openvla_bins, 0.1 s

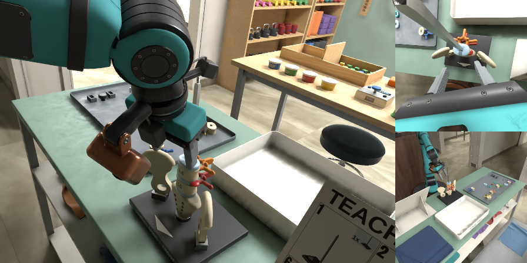R -41 35 497, 5 61 79, 84 41 -36, 61. Camera 1268, 10 -85 -52

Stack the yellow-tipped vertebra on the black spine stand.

119 114 134 125 121 125 142
